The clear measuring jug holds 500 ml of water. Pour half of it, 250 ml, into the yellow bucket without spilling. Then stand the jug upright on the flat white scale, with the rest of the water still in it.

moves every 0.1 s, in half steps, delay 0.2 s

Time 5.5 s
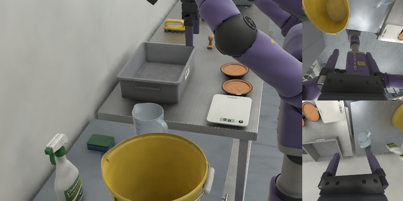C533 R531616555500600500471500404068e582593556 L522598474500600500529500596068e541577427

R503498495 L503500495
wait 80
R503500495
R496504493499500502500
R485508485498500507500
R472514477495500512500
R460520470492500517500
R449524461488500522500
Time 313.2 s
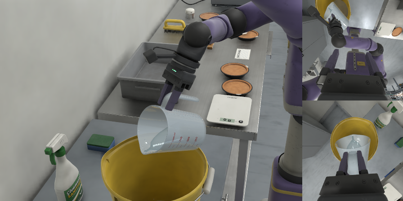C533 R502629444455584471446500584022e554601504 L522564473500600500529500596068e542543428

hold
hold
hold
hold
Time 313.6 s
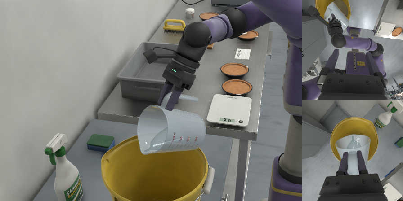C533 R502629444455584471446500584022e554601504 L522564473500600500529500596068e542543428

hold
hold
hold
hold
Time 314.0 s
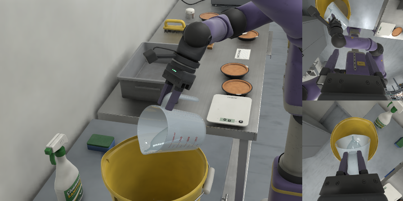C533 R502629444455584471446500584022e554601504 L522564473500600500529500596068e542543428

hold
hold
hold
hold
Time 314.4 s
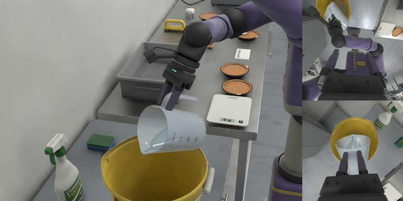C533 R502629444455584471446500584022e554601504 L522564473500600500529500596068e542543428

hold
hold
hold
hold
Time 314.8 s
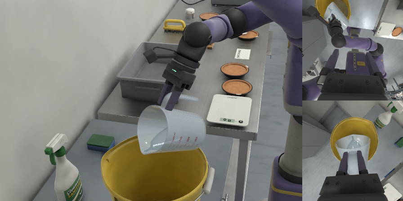C533 R502629444455584471446500584022e554601504 L522564473500600500529500596068e542543428

hold
hold
hold
hold
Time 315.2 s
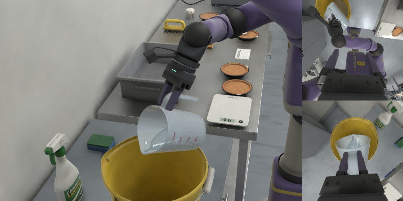C533 R502629444455584471446500584022e554601504 L522564473500600500529500596068e542543428

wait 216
R507494504
R507494504499500502500
R510492505497500505500
R512490507495500506500
R513490509494500508500
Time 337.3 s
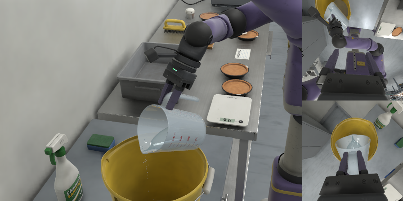C533 R503628444453583470446500584022e554602505 L522564473500600500529500596068e542543428

R515492510495500510500
R515490510493500512500
R515488510493500512500
R517490510493500512500
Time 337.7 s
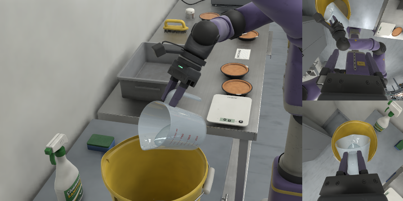C533 R505627446446577466446500584022e555605510 L522564473500600500529500596068e542543428

R519490509491500513500
R519488509489500513500
R517488510490500515500
R515490510490500515500
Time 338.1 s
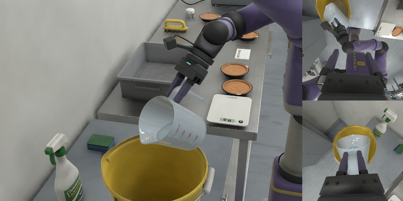C533 R508625448438568461446500584022e557608516 L522564473500600500529500596068e542543428

R515492508491500513500
R515494508491500513500
R515494508491500513500
R513494509493500510500
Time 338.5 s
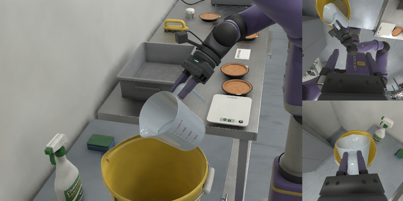C533 R510623449431557456446500584022e561612521 L522564473500600500529500596068e541543428

R510494507493500510500
R510496505495500510500
R509496504496500507500
R507498504497500505500
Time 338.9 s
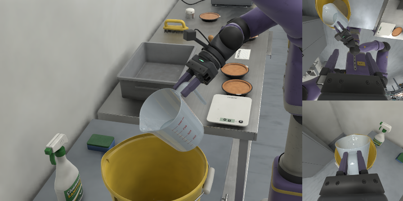C533 R512623450427549453446500584022e563616523 L522564473500600500529500596068e541543428

R505498503497498503500
hold
hold
R505496503501502502500
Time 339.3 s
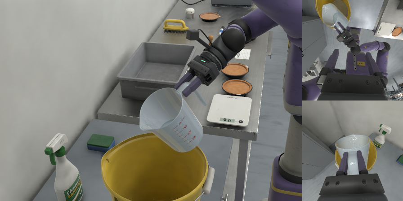C533 R512623451426547452445500584022e564617524 L522564473500600500529500596068e541543428

hold
hold
R503496503499500502500
R500496506497502503500
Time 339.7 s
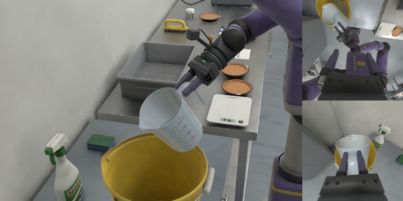C533 R512623451425546452446500584022e564617524 L522564473500600500529500596068e541543428

R496496514497504505500
R493496519498508507500
R490496522496510507500
R487494527494512508500
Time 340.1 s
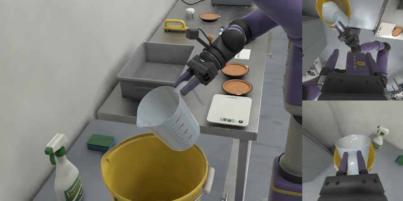C533 R511623452423543454448499586022e565617525 L522564473500600500529500596068e541543428

R483494534495516510500
R482494539493516512500
R482494545494518514500
R484494553494520514500
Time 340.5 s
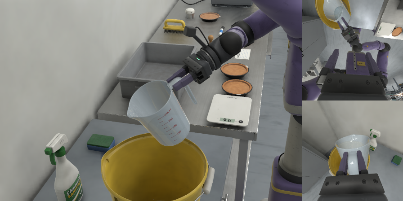C533 R506622460415535461459500591022e568620527 L522564473500600500529500596068e541543428

R483494557494522514500
R483494563496524516500
R485494565496526516500
R488494568496528516500
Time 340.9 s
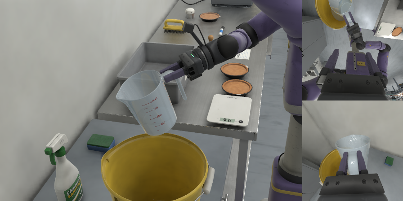C533 R501621472406523475475499597022e573623531 L522564473500600500529500596068e541543428

R491492571497528518500e527516507
R495492576497530518500
R501494581498530515500
R507494583500532515500
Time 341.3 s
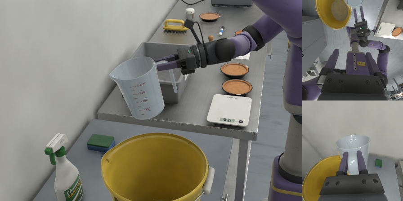C533 R498620488401510496496500600022e579627533 L522564474500600500529500596068e541543427

R514494585500532515500
R519496586501532512500
R523496587501534512500
R526496584501536512500
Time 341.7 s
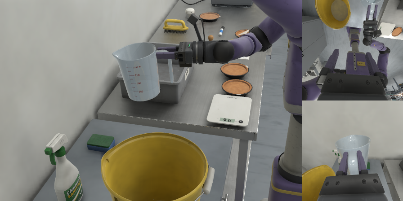C533 R500620507402501520520500598022e586628536 L522564474500600500529500596068e541543427

R532496582503534510500
R536496581502534508500
R541496578502536506500
R547498576502536506500
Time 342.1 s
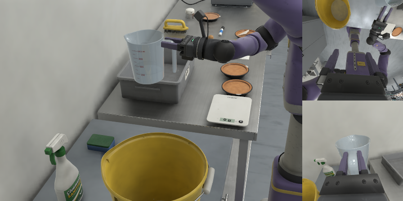C533 R506620525411494545545500589022e592629539 L522564474500600500529500596068e541543427

R555498574501534504500
R560496572501534504500
R562496570501534504500
R563496565501534502500
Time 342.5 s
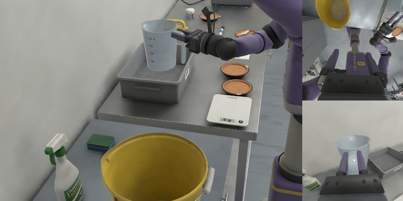C533 R517620542426493567567500574022e598629543 L522564474500600500529500596068e541543427

R565496558501534502500
R569498553501532502500e523492516
R570498548502530501500e524490518
R569496545503530503500e525492514
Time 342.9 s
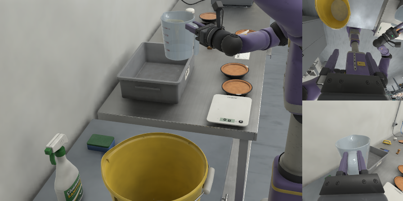C533 R531620556445493583583500556022e605628546 L522564474500600500529500596068e541543428

R570496540501530504500e526496505
R570496534501528502500e532504495
R569498530502526501500e535510486
R566498527502526501500e536514479
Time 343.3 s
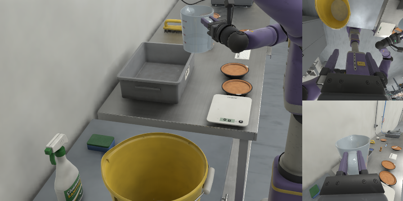C533 R546620566464493593593500536022e612627548 L522564474500600500529500596068e541543428

R562498522500524500500e531514477
R559498518500522500500e529512479
R556498515502520501500e527510478
R551498512502518501500e524510476
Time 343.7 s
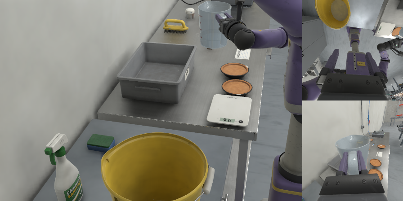C533 R559620572481492598598500519022e621629544 L522564474500600500529500596068e541543428

R546498509501516502500e520510475
R542498507500514500500e518510474
R535498505502512499500e512508478
R526500503502510499500e508508483
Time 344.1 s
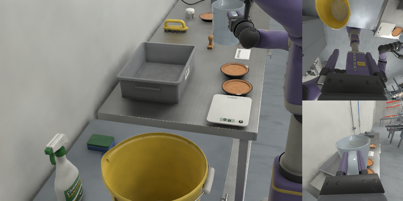C533 R569620575493492599600500507022e627631538 L522564474500600500529500596068e541543428

R517500501502506499500e502506487
R512498499502504501500e501506489
R508496498e498504494
hold
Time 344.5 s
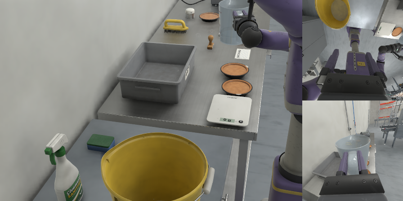C533 R573620576498492600600500502022e629632536 L522564474500600500529500596068e541543428

hold
hold
R503498497504500499500
L503500495
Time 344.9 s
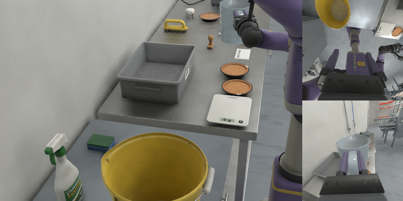C533 R573620576499492600600500501022e629633535 L522564474500600500529500596068e541543428

R503500495 L503504495
R503508495e495520491 L503512495e497516505
R501518496e494534485 L503522495e500526506
R501526496e494542487 L503530495e500534506
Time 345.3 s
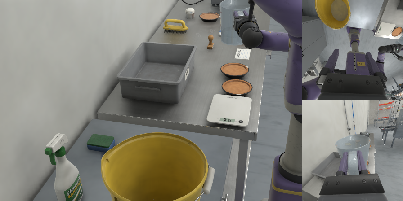C533 R573621576499492600600500501022e629632535 L522565474500600500529500596068e541543428

R503534497e497544488 L503538497e499540504
R503542497e496548487 L503546497e496544501
R501548498e496548485 L503552495e495546497
R503544497e497546488 L503546495e496544499
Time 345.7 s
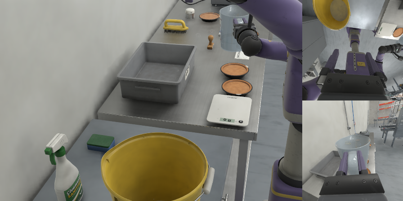C533 R573629576499492600600500501022e629641531 L522573474500600500529500596068e541550428

R503536495e496544493 L503538495e497542505
R503534495e494544495 L503536495e497542505
R501538498e494544495 L503540495e499542502
R501538498e494544493 L503542497e499542502
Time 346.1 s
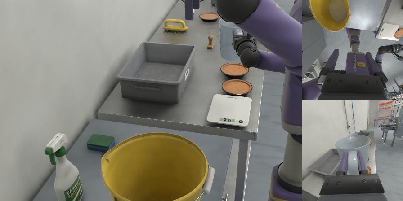C533 R573640576499492600600500501022e629653528 L522584474500600500529500596068e540562427

R503536497e494544495 L503538497e497542505
R503536495e496544495 L503540495e497542505
R501540496e496544493 L503542495e496542501
R501538498e494542493 L503540495e497540503
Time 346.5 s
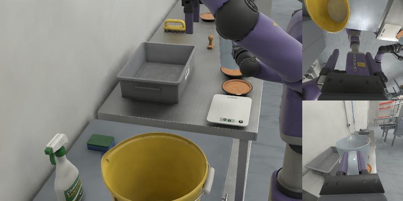C533 R573649576499492600600500501022e629663526 L522593474500600500529500596068e540571427

R503534497e494542495 L501538496e497540505
R503532497e495542497 L501536498e499540504
R501536498e494544495 L503538497e497540505
R501536498e494544495 L503538497e497542503
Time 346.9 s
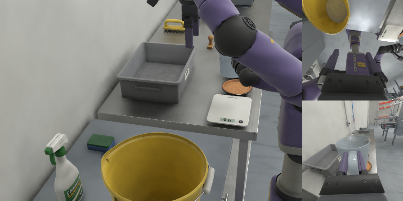C533 R573658576499492600600500501022e629672525 L522602474500600500529500596068e540580427

R503534497e494544495 L503538495e497542503
R503536495e494544493 L503540495e499542502
R501538496e494544493 L503542495e497542503
R501536498e494544493 L503540495e497542503
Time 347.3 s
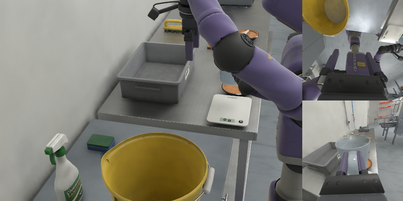C533 R573666576499492600600500501022e629679524 L522609474500600500529500596068e540586427

R501536498e494544493 L501538498e497542505
R503538497e494544493 L503540497e497542503
R503538497e495544491 L503542497e496542501
R503536497e493544490 L503538495e497542503
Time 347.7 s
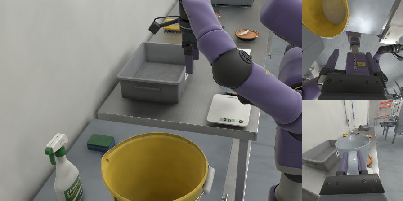C533 R573676576499492600600500501022e629692521 L522620474500600500529500596068e539598427

R501532498e491544490 L503534495e497540505
R501526498e490544493 L503528497e500536506
R501516498e489536491 L503520497e500528508
R501506498e491520490 L503510497
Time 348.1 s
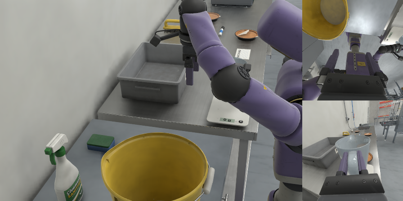C533 R573683576499492600600500501022e628699519 L522627474500600500529500596068e539604427

Re494506493
hold
hold
hold
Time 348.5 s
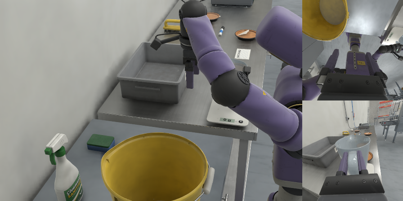C533 R573685576499492600600500501022e627704517 L522629474500600500529500596068e539608427

R501500498
R503504497 L501500496
R503508497
R501508496
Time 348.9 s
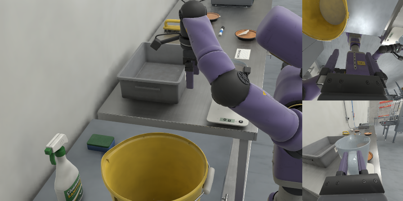C533 R573686576499492600600500501022e627704517 L522629474500600500529500596068e539608427

R501508496
R503508497
R503506497
R501506498
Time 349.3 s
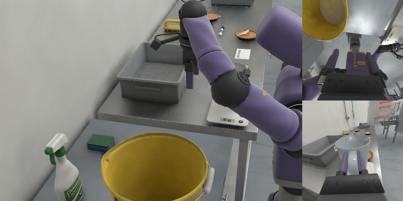C533 R573688576499492600600500501022e628703516 L522629474500600500529500596068e539608427

R501508498
R501508498
R501508498
R501508498
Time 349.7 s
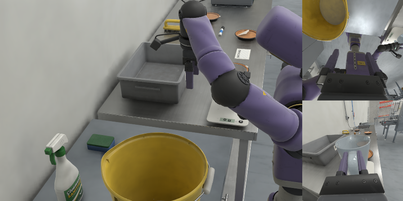C533 R573690576499492600600500501022e628703516 L522629474500600500529500596068e539608427

R501506496
R501506496504500499500
R501508498
R503508497
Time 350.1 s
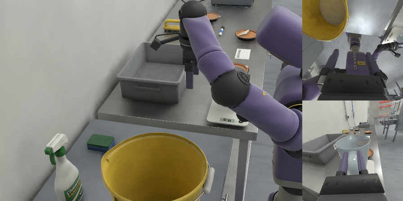C533 R573693575499491600600500501022e628703515 L522629474500600500529500596068e539608427

R503506497
hold
R501500498
R501500498
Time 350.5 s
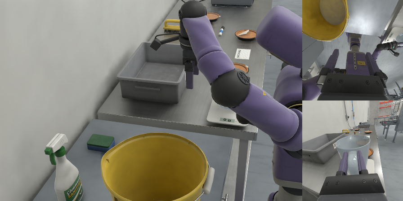C533 R573695575499491600600499501022e629703515 L522629474500600500529500596068e539608427

R501500498
R501500498
hold
R501500498502500501500
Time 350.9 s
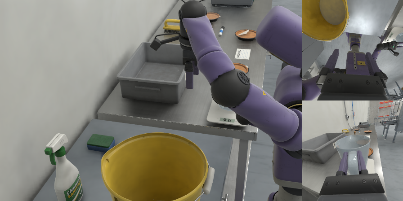C533 R573696575499491600600499501022e629703515 L522629474500600500529500596068e539608427

R501500498
R501500498
R501500498
R503500497
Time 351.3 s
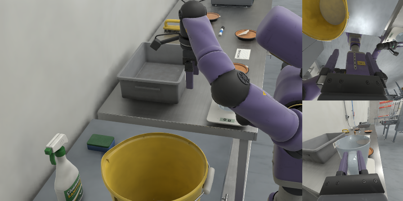C533 R573696575499491600600500501022e629703515 L522629474500600500529500596068e539608427

R503500497
R501500498
R501500498
R501500498
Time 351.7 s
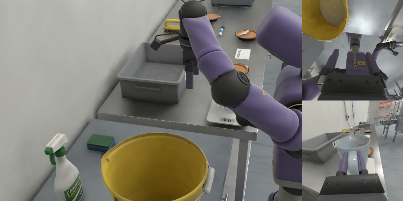C533 R573697575499491600600500501022e629703515 L522629474500600500529500596068e539608427

R501500498
R501500498
R503500497
R503500497
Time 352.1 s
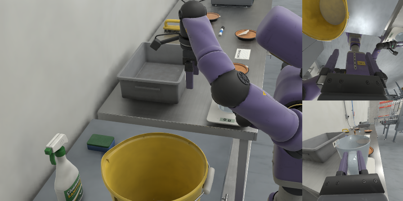C533 R573698575499491600600500501022e629703515 L522629474500600500529500596068e539608427

R501500498
R501500498
R501498498
hold
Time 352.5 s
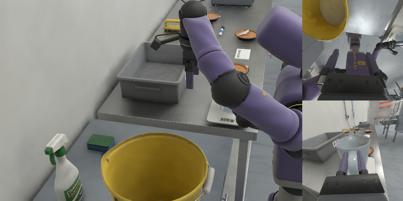C533 R573698575499491600600500501022e629703515 L522629474500600500529500596068e539608427

hold
hold
hold
hold
